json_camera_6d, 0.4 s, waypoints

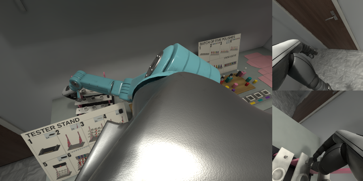R -370 48 774, 2 48 88, -100 -5 6, 5, tips 16 32 124, 16 59 126, 7 45 64. L -475 253 45, 0 65 76, 95 25 -21, 96, tips 15 12 123, 21 -106 124, 4 -106 125. Base. Head -71 50. Camera 750, 0 -65 -76
{"right": {"position": [-0.370, 0.048, 0.774], "rotation": [-0.075, 0.878, -0.473, -0.997, -0.055, 0.056], "gripper": 0.005, "thumb": [0.016, 0.032, 0.124], "index": [0.016, 0.059, 0.126], "middle": [0.007, 0.045, 0.064]}, "left": {"position": [-0.475, 0.253, 0.045], "rotation": [0.324, -0.720, 0.613, 0.946, 0.246, -0.210], "gripper": 0.096, "thumb": [0.015, 0.012, 0.123], "index": [0.021, -0.106, 0.124], "middle": [0.004, -0.106, 0.125]}, "base": [0.000, 0.000, 0.000], "head": [-1.240, 0.864]}

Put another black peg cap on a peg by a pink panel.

{"right": {"position": [-0.369, 0.050, 0.778], "rotation": [-0.077, 0.878, -0.473, -0.997, -0.060, 0.050], "gripper": 0.000, "thumb": [0.017, 0.037, 0.123], "index": [0.016, 0.054, 0.124], "middle": [0.007, 0.045, 0.066]}, "left": {"position": [-0.475, 0.253, 0.045], "rotation": [0.324, -0.720, 0.613, 0.946, 0.246, -0.210], "gripper": 0.096, "thumb": [0.015, 0.012, 0.123], "index": [0.021, -0.106, 0.124], "middle": [0.004, -0.106, 0.125]}, "base": [0.000, 0.000, 0.000], "head": [-1.240, 0.864]}
